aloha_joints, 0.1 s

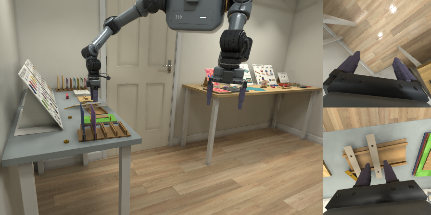R joints -36 64 0 93 -52 -21 115, 219 -538 72, 2 1 -100, 63 78 2, 37. L joints 26 -4 8 80 -27 -107 20, 565 234 227, 0 0 -100, 0 100 0, 94. Torso joints 699. Base. Camera 1318 238 397, -92 -28 -27, -31 95 6
[0.451, -0.073, 0.145, 1.394, -0.464, -1.862, 0.347, 1.00, -0.620, 1.124, 0.001, 1.615, -0.901, -0.373, 2.014, 0.39, 0.699, 0.000, 0.000, 0.000]

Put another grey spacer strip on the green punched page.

[0.450, -0.073, 0.146, 1.394, -0.464, -1.862, 0.346, 1.00, -0.588, 1.119, -0.024, 1.597, -0.919, -0.380, 2.006, 0.39, 0.699, 0.000, 0.000, 0.000]
